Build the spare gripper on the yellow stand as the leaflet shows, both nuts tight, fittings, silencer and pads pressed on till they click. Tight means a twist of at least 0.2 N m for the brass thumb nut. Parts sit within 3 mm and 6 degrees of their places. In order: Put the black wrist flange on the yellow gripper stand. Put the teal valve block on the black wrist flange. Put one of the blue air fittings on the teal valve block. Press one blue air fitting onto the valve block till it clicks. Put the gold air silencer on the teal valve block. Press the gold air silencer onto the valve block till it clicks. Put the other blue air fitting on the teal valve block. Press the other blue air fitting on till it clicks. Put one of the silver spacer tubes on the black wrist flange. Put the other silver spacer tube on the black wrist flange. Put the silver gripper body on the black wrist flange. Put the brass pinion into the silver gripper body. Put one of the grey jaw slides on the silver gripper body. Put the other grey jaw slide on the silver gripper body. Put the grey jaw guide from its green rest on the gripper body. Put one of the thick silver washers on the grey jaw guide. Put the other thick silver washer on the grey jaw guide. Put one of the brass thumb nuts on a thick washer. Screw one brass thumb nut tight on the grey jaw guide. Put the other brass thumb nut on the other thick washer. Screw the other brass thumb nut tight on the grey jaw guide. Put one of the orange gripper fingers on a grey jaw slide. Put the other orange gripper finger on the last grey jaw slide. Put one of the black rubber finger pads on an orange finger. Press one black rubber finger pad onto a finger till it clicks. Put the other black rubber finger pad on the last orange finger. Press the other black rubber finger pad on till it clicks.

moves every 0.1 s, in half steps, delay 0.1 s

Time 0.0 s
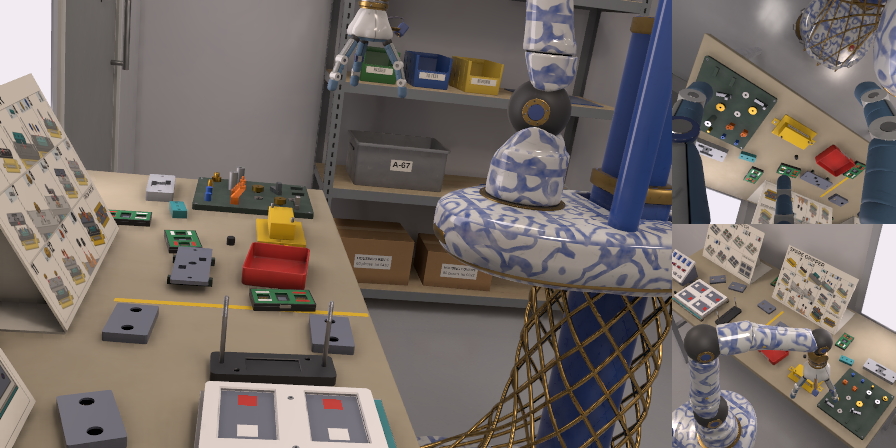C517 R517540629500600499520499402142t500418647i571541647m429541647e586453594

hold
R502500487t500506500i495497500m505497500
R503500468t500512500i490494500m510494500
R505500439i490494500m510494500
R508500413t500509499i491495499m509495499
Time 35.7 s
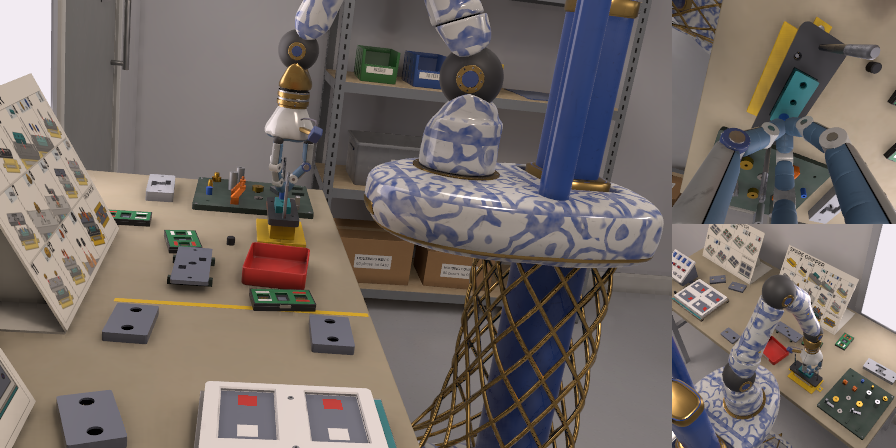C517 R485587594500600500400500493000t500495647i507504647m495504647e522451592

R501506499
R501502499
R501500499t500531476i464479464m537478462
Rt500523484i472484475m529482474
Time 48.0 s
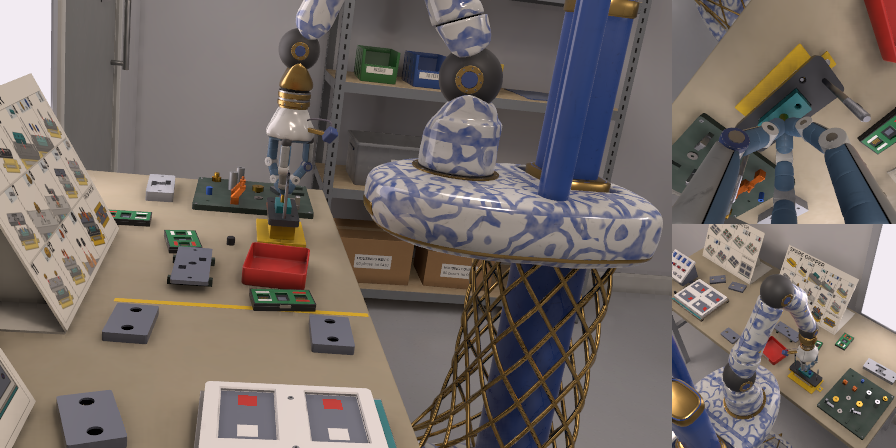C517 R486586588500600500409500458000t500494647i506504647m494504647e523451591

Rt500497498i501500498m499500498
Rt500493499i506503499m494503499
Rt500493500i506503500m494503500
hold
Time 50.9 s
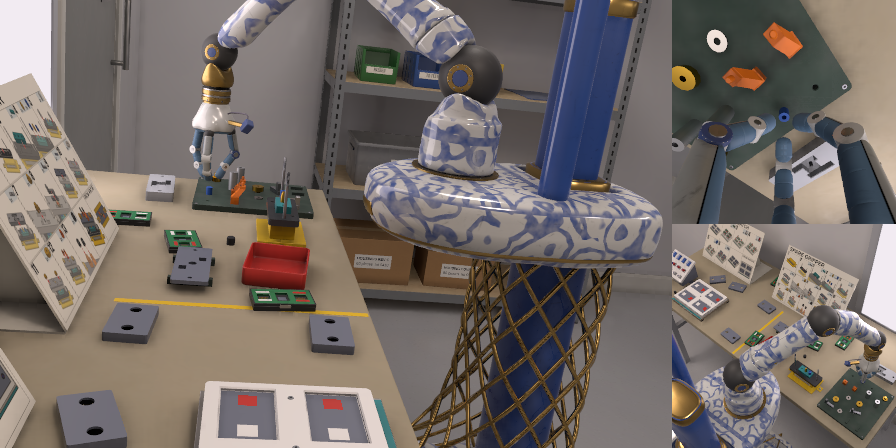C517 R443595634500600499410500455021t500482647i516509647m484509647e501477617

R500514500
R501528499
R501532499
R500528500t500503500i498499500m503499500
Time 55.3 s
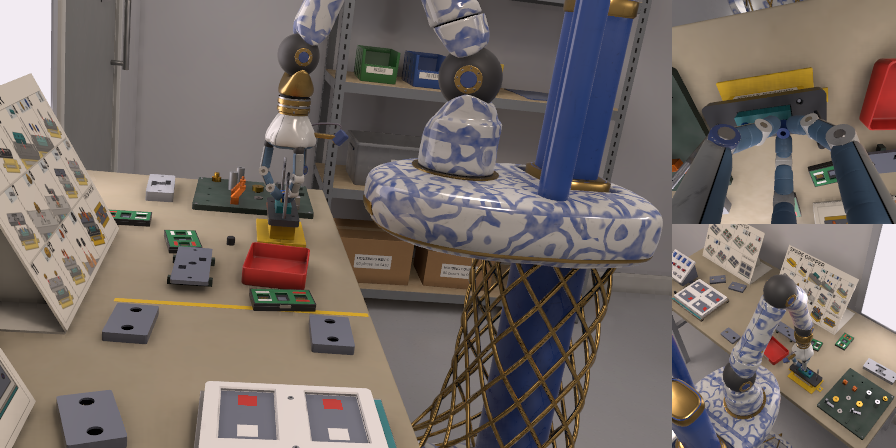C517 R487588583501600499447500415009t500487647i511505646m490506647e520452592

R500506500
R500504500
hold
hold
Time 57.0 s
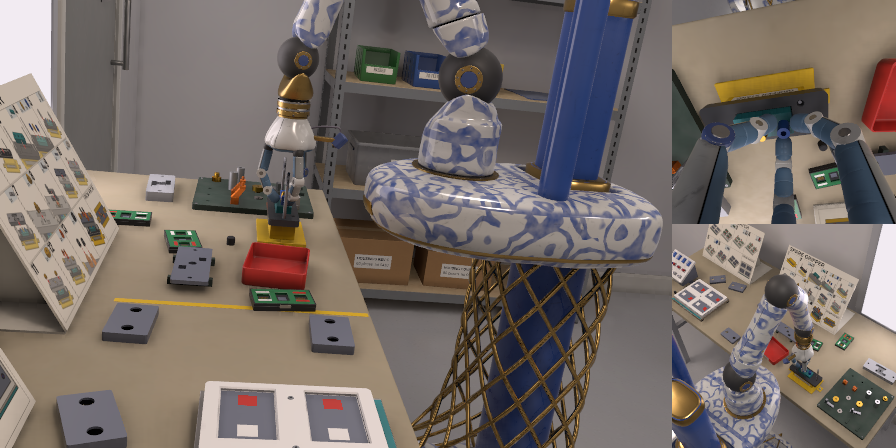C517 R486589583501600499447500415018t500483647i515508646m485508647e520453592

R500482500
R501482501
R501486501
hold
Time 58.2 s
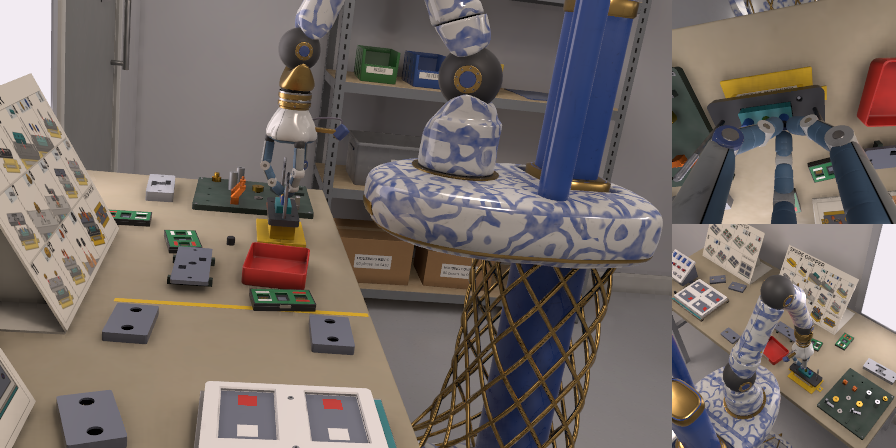C517 R487586583501600499447500415002t500492647i509505647m492504647e523451592

Rt500504500i495497500m504498500
Rt500503499i497499499m502498499
R500504500t500506497i494497496m506496496
R500508500i494496496m507496496
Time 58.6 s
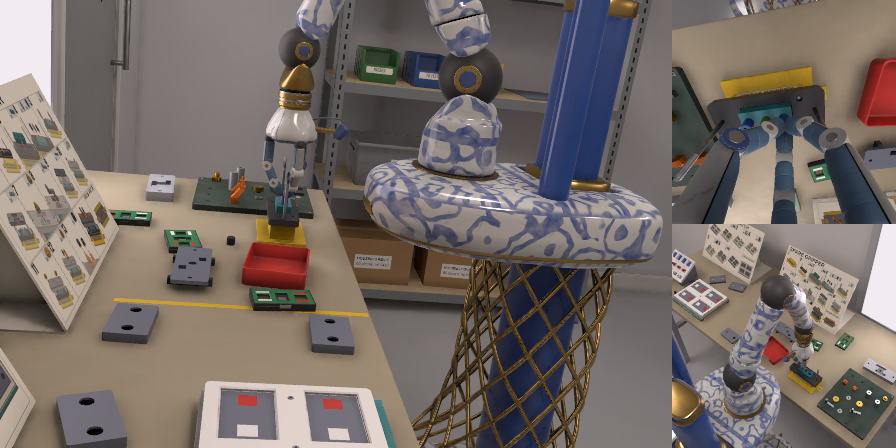C517 R487586583501600499447500415000t500493648i507504647m493504647e523451592

R500512500
R501516499500500500500
R503520500t500509495i490494494m510494495
R503524500i489494494m511493495
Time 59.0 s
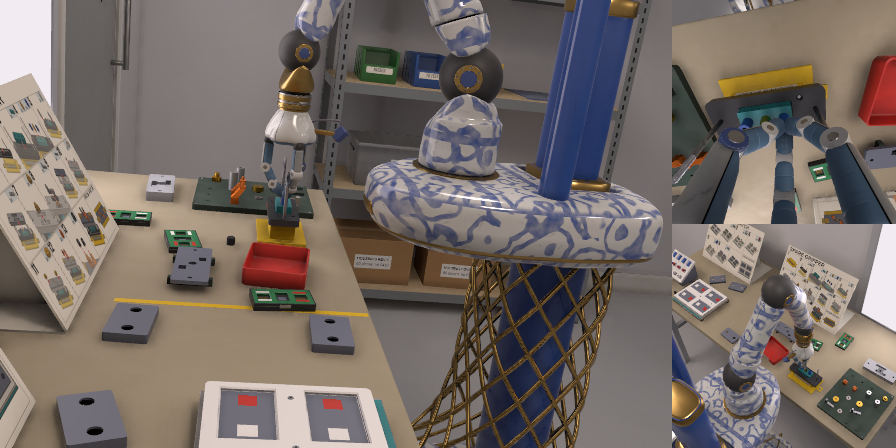C517 R486587583500600500447500415000t500494647i507504647m495504646e522451592

Rt500511495i487493493m512493494
Ri486493492m513492493
Rt500512494i485492491
Rt500513493i484491490m515491491
Ri483491490
R504514499t500514492i482490489m517490490
R506506500t500515492i481490488m518489489
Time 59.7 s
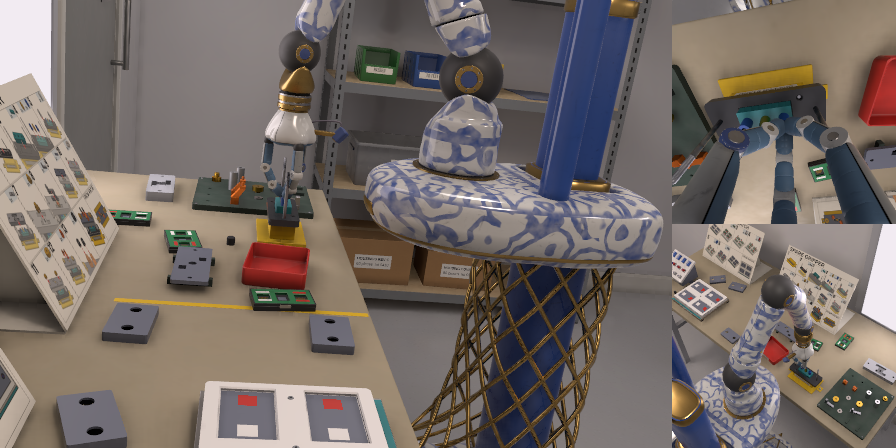C517 R486587583500600500447500415000t500494647i507504647m495503646e522451592

R504502502t500516491i480489487m519489488
R503500500500500500500i480489486
Rt500510493i486492490m513492491
Rt500499498i497498496m501498497
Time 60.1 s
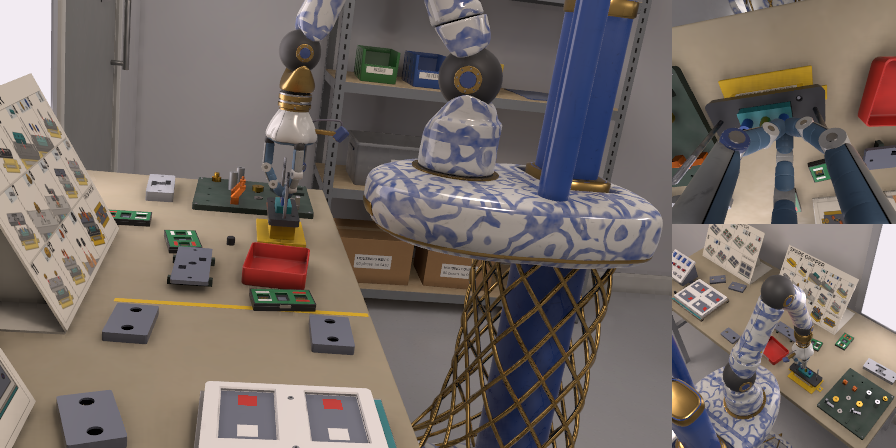C517 R487586583500600499447499415000t500495647i506504647m495504647e523451592

Rt500492500i505503500m493503500
Rt500492500i506504500
hold
hold
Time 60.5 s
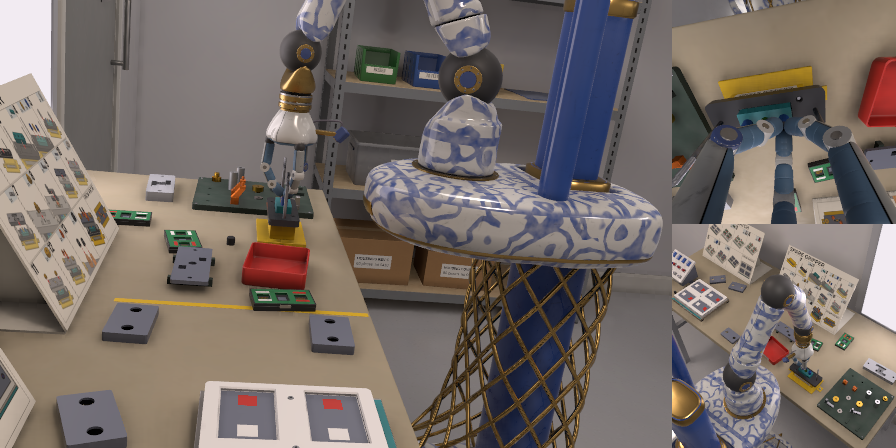C517 R487586583500600499447500415009t500487646i510506646m490506646e523451592

hold
R500496500
R501480501
R498460504t500497500i502501500m497502500
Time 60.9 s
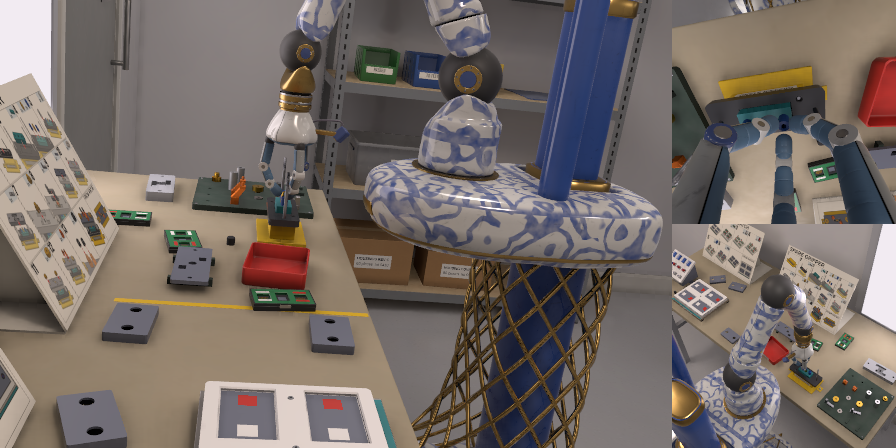C517 R487586583500600500447500415013t500485646i513507647m488507647e525450592

R490438522500502500500t500492500i507504500m492504500
R481426541m493504500
R468442566499504499500
R458468585
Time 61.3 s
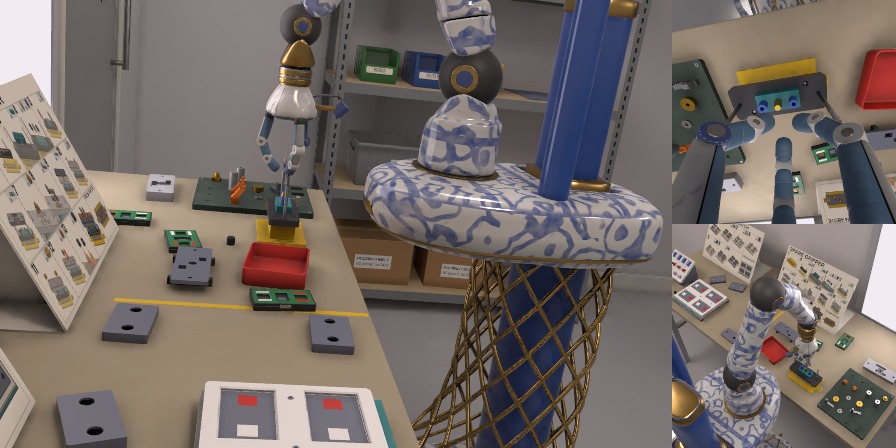C517 R483572589500600499446499416026t500478647i518511647m482510646e535446593

R453488598501504499500
R453498598501504499500
R453502598500504500500
R453504598501504501500
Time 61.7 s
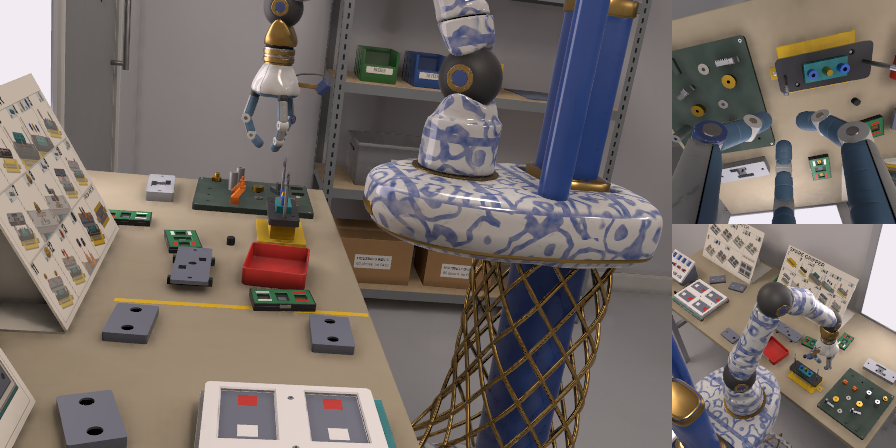C517 R472570612501600498443499418029t500478646i519511647m481511647e529450603

R453512598501504501500e467532553
R455522594501504501500e463538557
R457538590e459544556
R458552583
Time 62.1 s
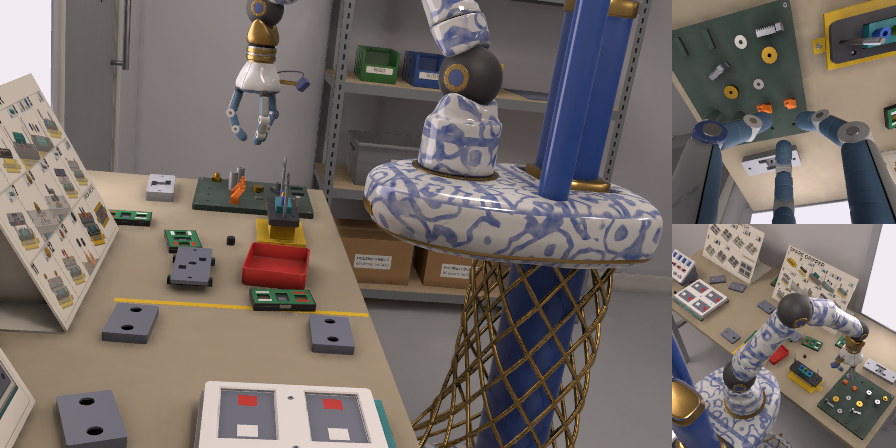C517 R463573631501600498441499419029t500478646i519511647m481511647e520459615

R462564574
R466568567503502503500
R474556552
R484540533
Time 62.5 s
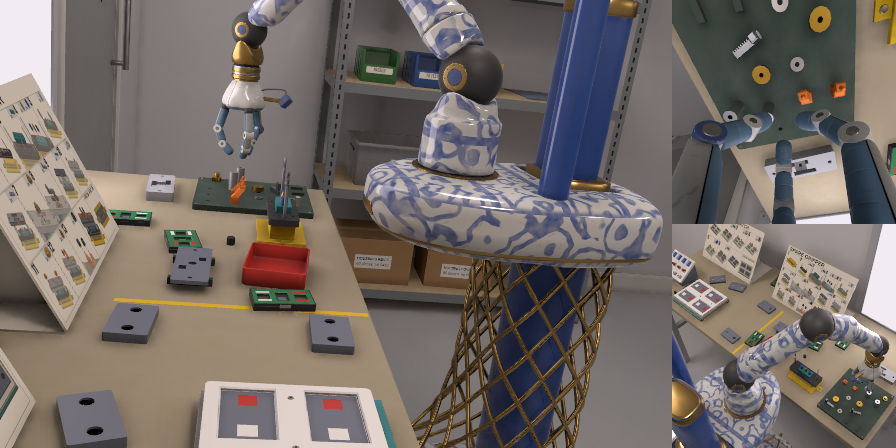C517 R455587647500600498441499420029t500478646i519511647m481511647e511471626

R492520515
hold
hold
hold
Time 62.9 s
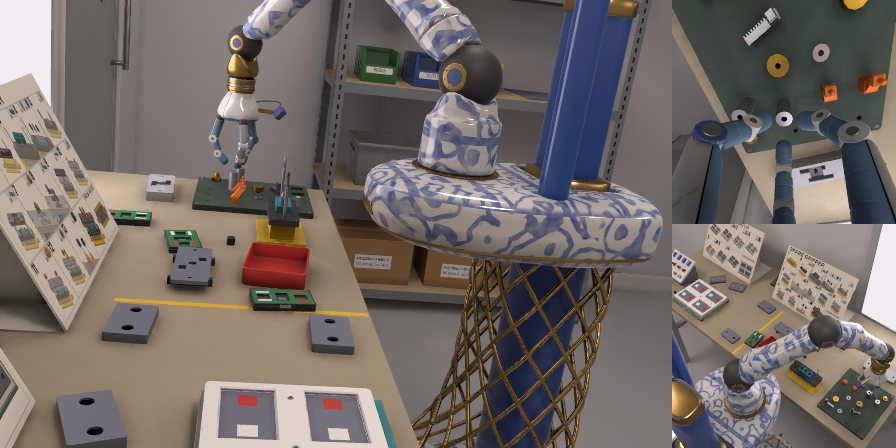C517 R453590650500600499441499420029t500478646i519511647m481511647e510474627

hold
hold
R500514500
R500526500
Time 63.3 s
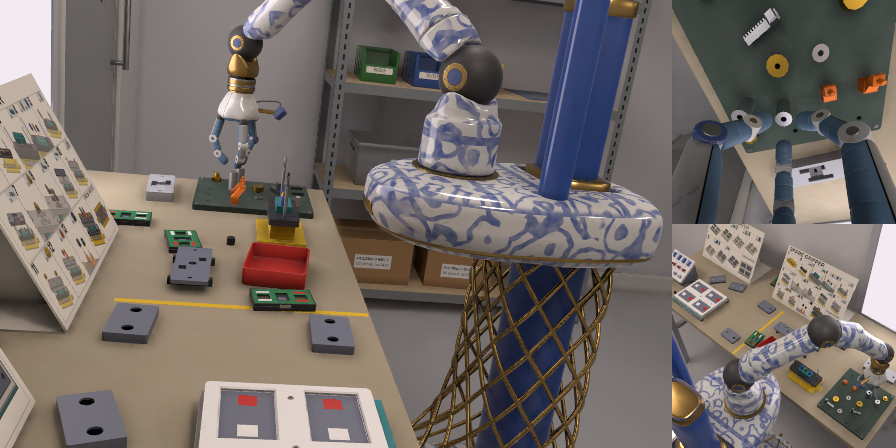C517 R454593650500600499441499420029t500478646i519511647m481511647e510474627

R497530500
R499530499t500503500i498498500m502499500
R501522499t500505500i496497500m504498500
R501512501m504498500
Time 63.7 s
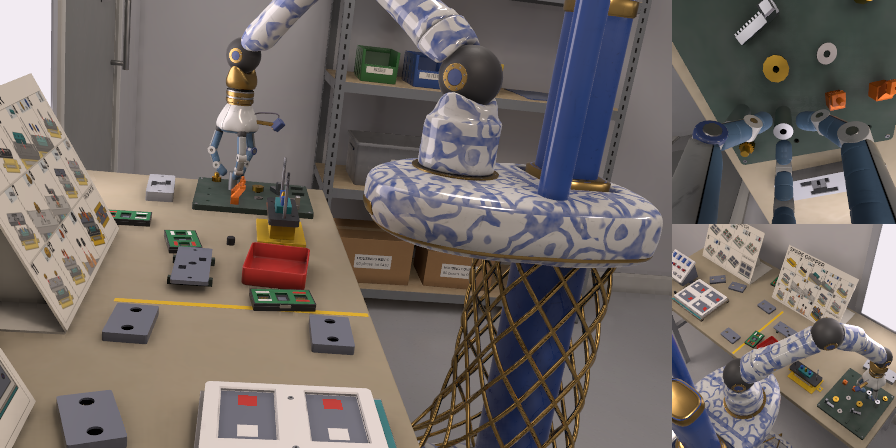C517 R453598650500600499441499420023t500481647i517510647m483510647e507478628

Rt500505500i495498500m504498500
R500502500t500505500i495498500m504498500
Rt500505500i495498500m504498500
Rt500501500i499499500m501500500
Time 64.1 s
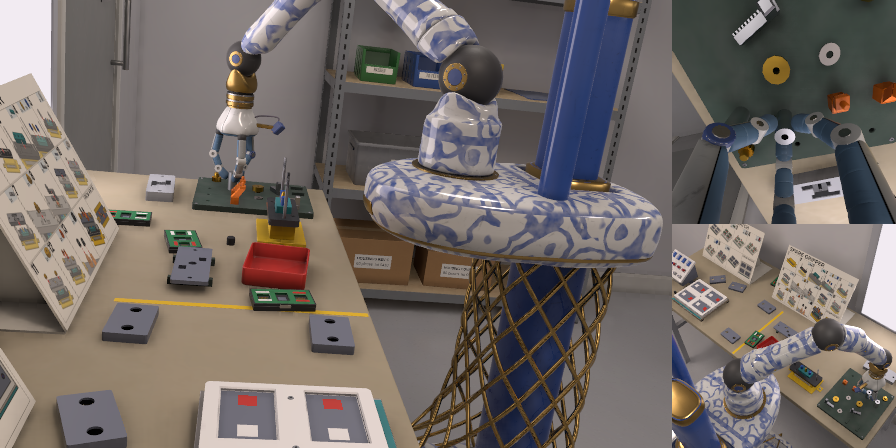C517 R453598650499600499441499420016t500485647i514508648m486508647e507478628

R500496500t500503498i495497497m505497497
R500484500t500506496i491494494m509495494
R501464499m509495495
R501436499i492496496
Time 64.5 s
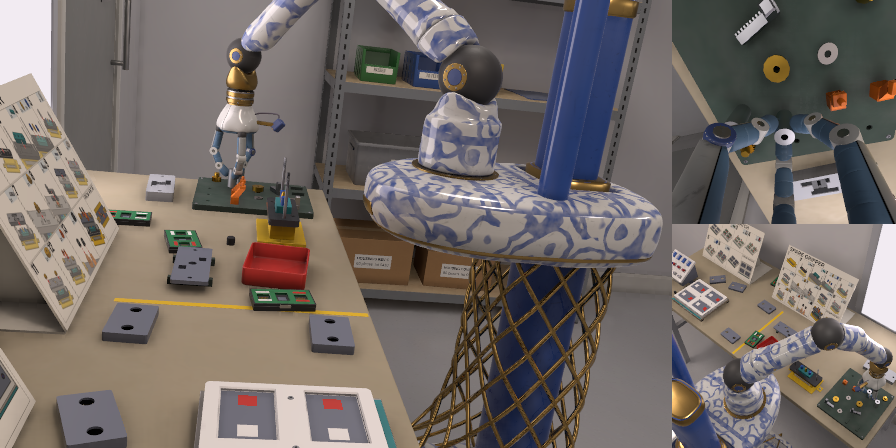C517 R453595650499600499441499420015t500485646i513507646m486508646e509476628

R500412500
R500404497500500497500
R506404492
R516410475499498499500
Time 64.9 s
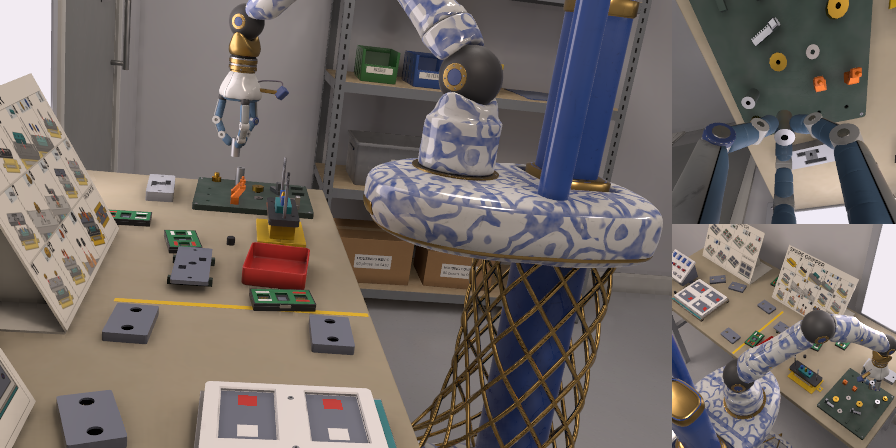C517 R454574649500600500441500420015t500485646i513507646m486508646e516465622

R528424456499494499500
R540448437499492499500
R550472424499492499500
R554488417499492499500
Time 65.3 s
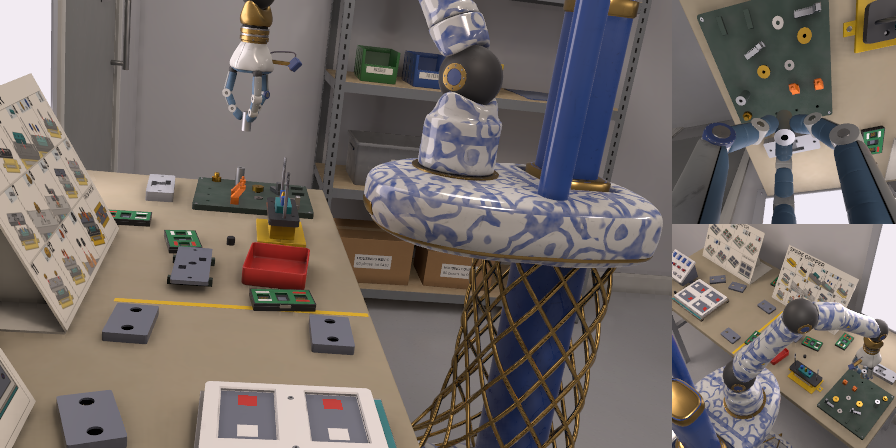C517 R464562634500600499445499416015t500485646i513507646m486508646e526454613

R554498417499492499500
R553502415499492499500
R555506414499492499500
R553510418
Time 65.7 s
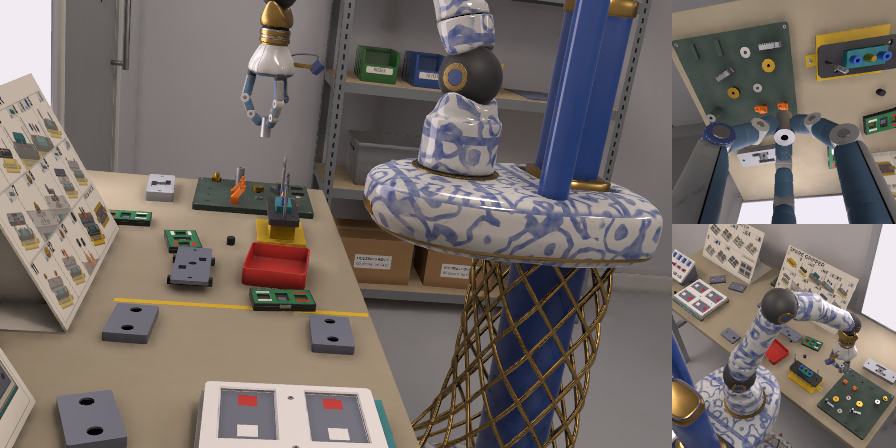C517 R476563615500600500450500413015t500485646i513507646m486508646e535447602

R550512421499496499500
R539510441
R525508462
R511506482
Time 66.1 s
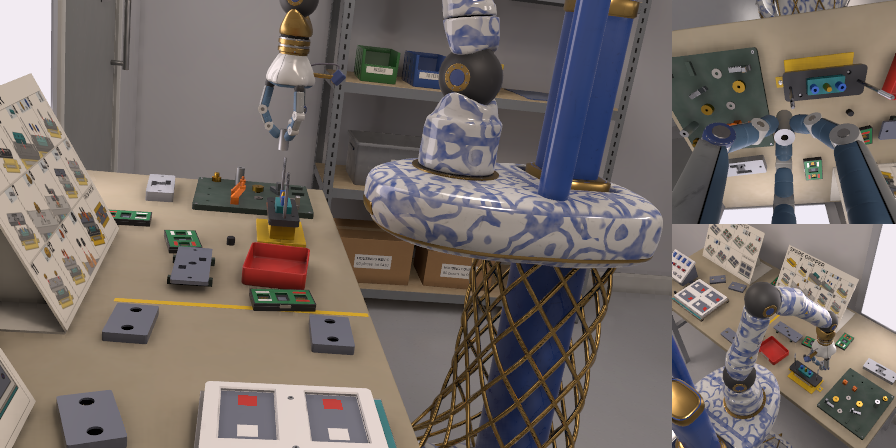C517 R483565604500600500451500413015t500485646i513507646m486508646e540444596

R503502495
hold
R500500500499500499500
hold
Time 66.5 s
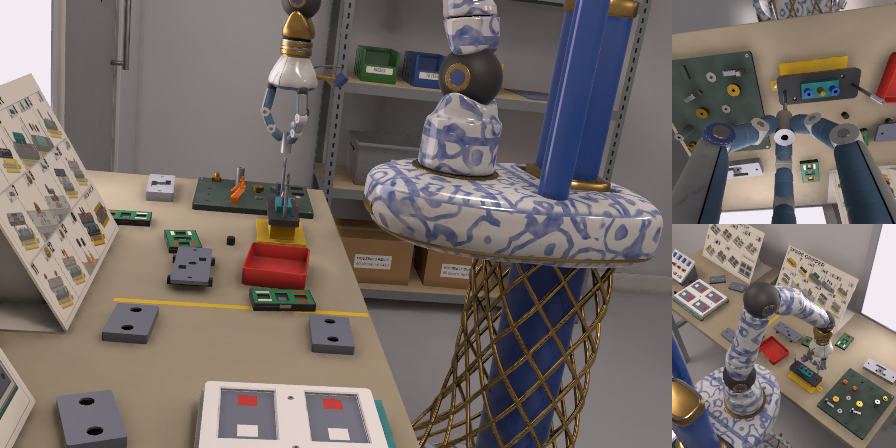C517 R484565604501600499451500413015t500485646i513507646m486508646e540444596

hold
R500504500m507495497
R500508500501500499500
R500510500
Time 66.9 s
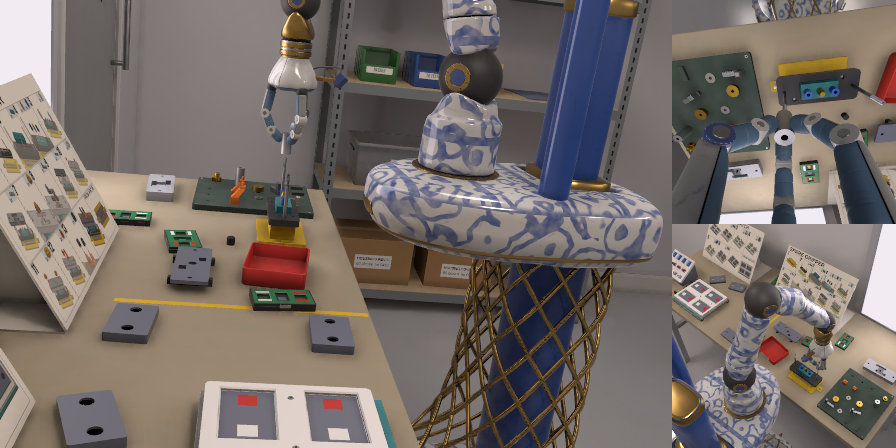C517 R484566604502600499451500413015t500485646i513508646m486507646e539445596

R500510500
R501508499
R500508500
R500506500
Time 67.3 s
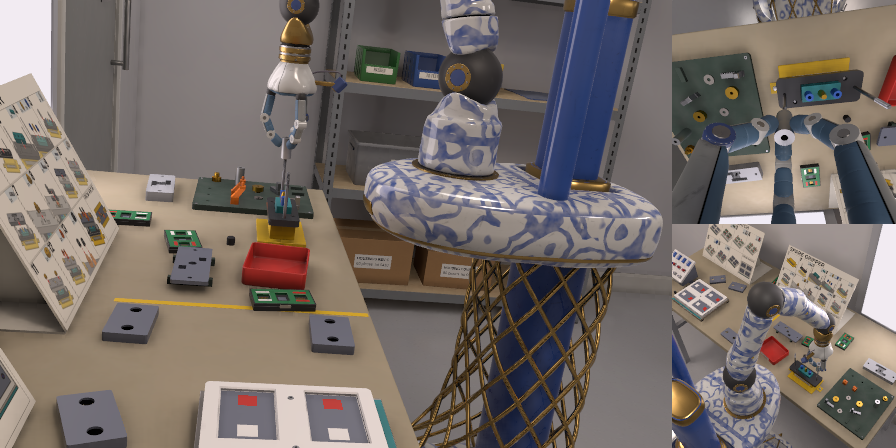C517 R484568604502600499451500413015t500485646i513508646m486507646e538445597

R500504500
hold
hold
hold
R500518500
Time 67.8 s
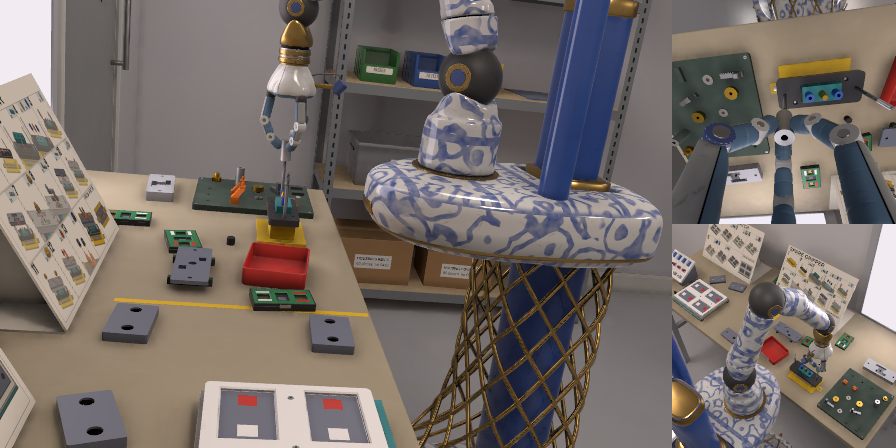C517 R484569604502600499451500413015t500485646i513508646m486507646e537445597

R500538500m508496496
R500552500
R503558500500500503500
R501560499
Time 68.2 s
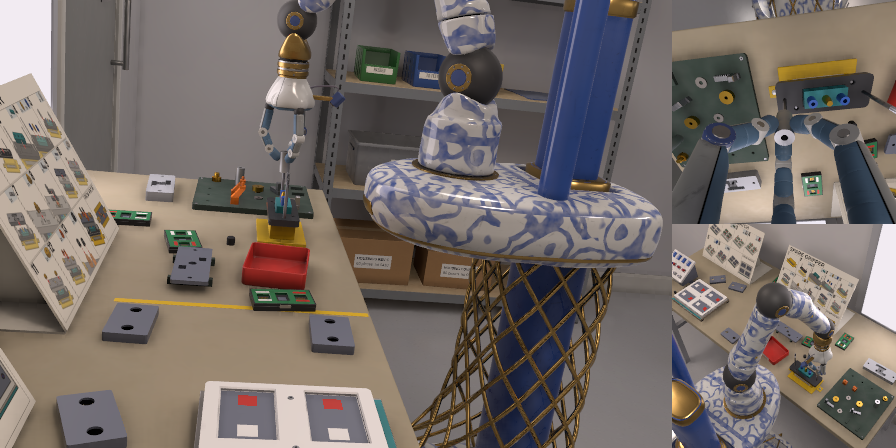C517 R484578604502600499451500413015t500485646i513508646m486508646e529449601

R500556500
R500540500501500501500
R500520500
hold
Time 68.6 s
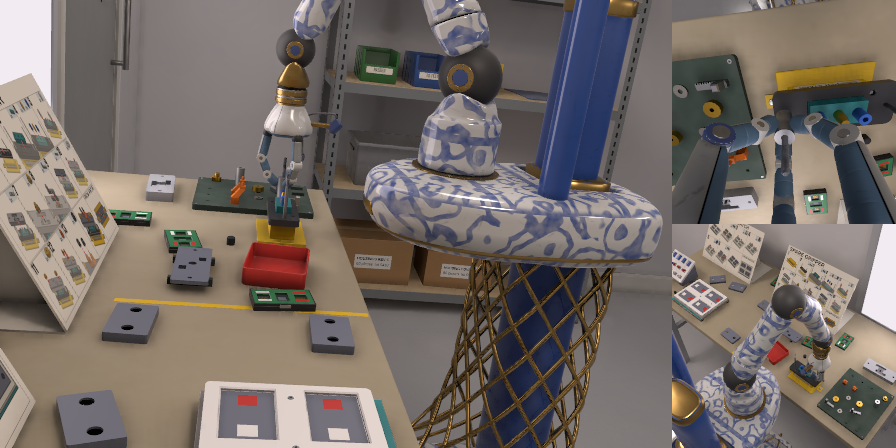C517 R484588603501600500451500413015t500485646i513508646m486508646e521453603

R500500500
hold
hold
Rt500504498i494496497m506497497
Rt500501499i498499499m502499499
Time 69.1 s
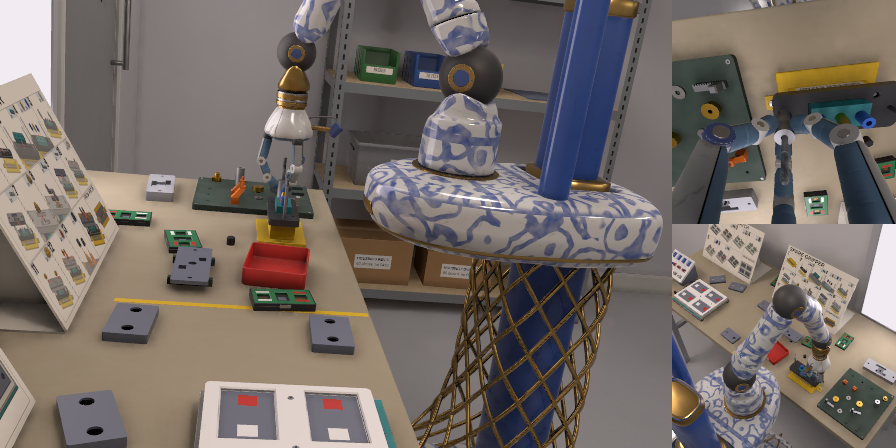C517 R484588604500600500451500413015t500485646i513507646m486507646e522453603

Rt500499500i501500500m499500500
Rt500499500i501501500m499501500
Rt500498500i502501500m498501500
Rt500498500i502502500m498501500
Rt500497500i503502500m497502500
Ri503502500
Rt500498500
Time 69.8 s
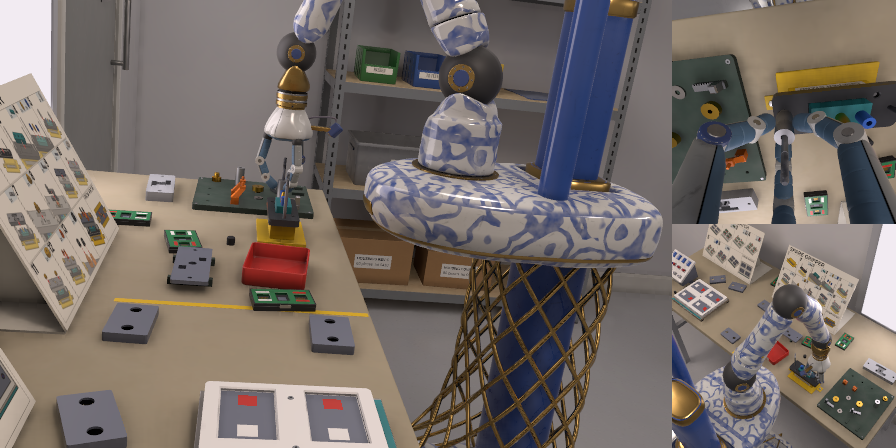C517 R484589604500600500451500413025t500480646i518510646m482510646e521453603

Rt500498500m499501500
R500498500
R500480500
R500458500
R501430501
